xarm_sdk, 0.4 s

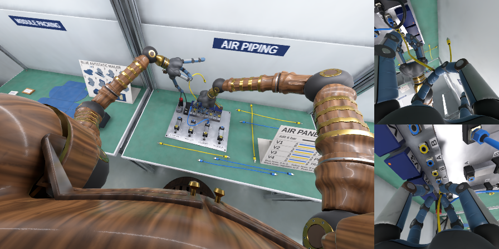R 712 79 106, 12 34 -93, -44 86 26, 33, tips 0 -25 179, 24 0 178, 0 28 180, -24 0 179. L 776 168 308, 29 -75 -59, 87 46 -17, 0, tips 0 8 164, 116 0 176, -2 -8 164, -130 0 171. Base. Camera 103 20 876, 49 13 -86, 25 -97 0
right.set_servo_cartesian([712.3, 78.9, 105.9, 164.3, 14.6, -157.1])
right.set_gripper_position(145)
right.move_thumb(0.0, -24.8, 178.8)
right.move_index(24.1, 0.1, 178.5)
right.move_middle(0.2, 28.1, 180.3)
right.move_ring(-24.2, -0.1, 178.5)
left.set_servo_cartesian([776.0, 167.7, 308.0, -164.3, 51.8, 130.4])
left.set_gripper_position(0)
left.move_thumb(0.0, 8.3, 164.2)
left.move_index(115.9, 0.4, 176.4)
left.move_middle(-2.2, -7.9, 164.4)
left.move_ring(-129.7, 0.2, 170.7)
base.move(0.0, 0.0, 0.0)

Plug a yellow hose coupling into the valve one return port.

right.set_servo_cartesian([749.8, 10.3, 117.2, 166.4, 15.2, -151.8])
right.set_gripper_position(247)
right.move_thumb(0.0, -38.8, 178.7)
right.move_index(39.1, 0.1, 178.5)
right.move_middle(-0.9, 37.9, 176.2)
right.move_ring(-39.2, -0.1, 178.5)
left.set_servo_cartesian([773.8, 162.7, 310.8, -166.7, 52.9, 124.8])
left.move_thumb(0.0, -10.7, 146.4)
left.move_index(115.5, 0.4, 176.5)
left.move_middle(0.0, 20.9, 136.2)
left.move_ring(-129.4, 0.2, 170.9)
base.move(0.1, -0.1, 0.0)
